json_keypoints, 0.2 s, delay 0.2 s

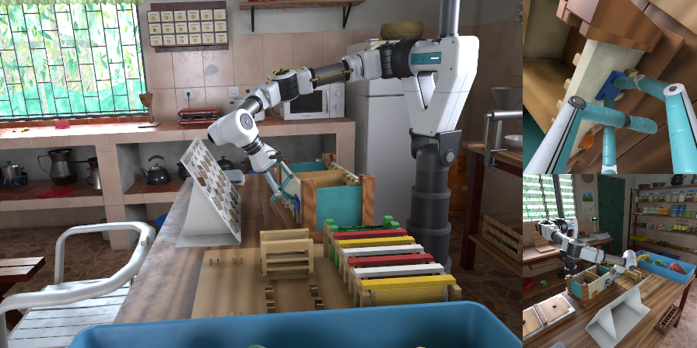R 479 -70 111, -58 2 -82, 79 -22 -57, 41, tips 0 53 154, 12 6 199, -13 6 200. Base. Camera 986 940 496, -36 -90 -26, -92 38 -4
{"arm": {"points": [548.3, -72.6, 209.2, 455.0, -63.5, 128.4, 503.4, -77.0, 93.9], "thumb": [0.0, 53.3, 153.9], "index": [11.7, 6.0, 199.2], "middle": [-12.7, 6.2, 199.6]}, "base": [0.0, 0.0, 0.000]}

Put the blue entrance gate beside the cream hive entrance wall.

{"arm": {"points": [543.2, -91.4, 202.5, 458.8, -71.9, 116.3, 496.1, -79.0, 90.4], "thumb": [0.0, 53.4, 153.8], "index": [2.1, 3.9, 196.5], "middle": [-3.2, 4.3, 196.8]}}
